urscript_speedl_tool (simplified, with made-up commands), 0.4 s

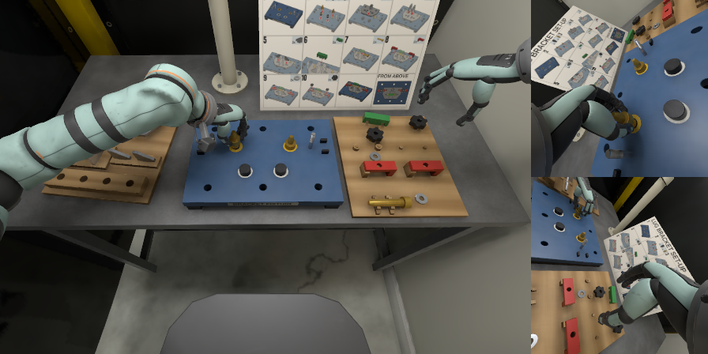R 315 316 324, 0 100 0, -64 1 76, 60, tips 13 3 104, 18 76 105, 3 76 105. L -71 437 354, 0 100 0, -70 1 -71, 19, tips 13 -24 104, 20 -55 106, 5 -56 105. Base. Head 0 50. Camera 510, 0 87 50, 100 0 0

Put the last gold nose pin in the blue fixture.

right: speedl(in_tool([0.000, 0.000, 0.000, 0.00, 0.00, 0.00]), a=5)
right: rq_move(65)
right: set_thumb([0.000, 0.000, 0.000])
right: set_index([0.000, 0.000, 0.000])
right: set_middle([0.000, 0.000, 0.000])
left: speedl(in_tool([-0.002, 0.000, 0.042, 0.00, 0.00, 0.00]), a=5)
left: rq_move(241)
left: set_thumb([0.000, 0.000, 0.000])
left: set_index([0.000, 0.000, 0.000])
left: set_middle([0.000, 0.000, 0.000])
set_base([0.000, 0.000, 0.000])
set_head([0.00, 0.00])
